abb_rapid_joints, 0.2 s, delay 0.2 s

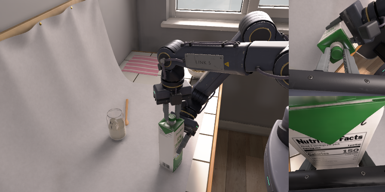R joints -30 53 -30 104 100 52 37, 521 43 106, 30 80 -53, 94 -35 0, 67. L joints -39 41 -21 71 -5 77 143, 518 40 252, 0 0 -100, -87 -50 0, 26. Torso joints 506. Camera 393 630 769, 28 -76 -58, -95 -31 -5
T_ROB_R: MoveAbsJ [-30.3,53.4,-30.5,104.2,100.0,51.5,36.8], vmax, fine, tool0;
T_ROB_R: g_MoveTo 67.1;
T_ROB_L: MoveAbsJ [-38.6,41.3,-21.3,70.6,-4.8,77.4,142.7], vmax, fine, tool0;
T_ROB_L: g_MoveTo 26.2;
Set_torso [505.6];

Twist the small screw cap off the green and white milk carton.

T_ROB_R: MoveAbsJ [-30.5,53.4,-30.6,104.2,100.0,51.3,36.8], vmax, fine, tool0;
T_ROB_R: g_MoveTo 55.1;
T_ROB_L: MoveAbsJ [-37.7,39.8,-20.9,68.4,-3.9,78.9,141.2], vmax, fine, tool0;
T_ROB_L: g_MoveTo 13.1;
